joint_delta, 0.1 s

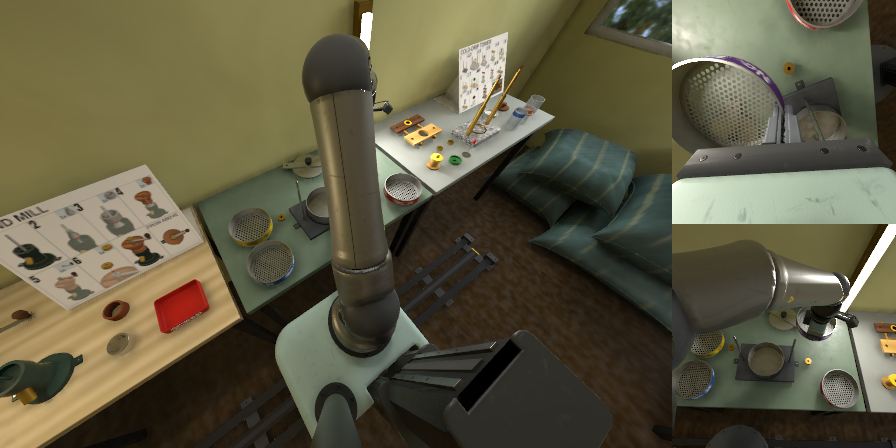R joints 16 35 -28 91 18 59 58, 491 -328 198, 0 -1 -100, -95 30 0, 2. Torso joints 473. Camera -10 111 731, 45 -31 -84, -57 -82 0

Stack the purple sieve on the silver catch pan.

R448479509533491484525498
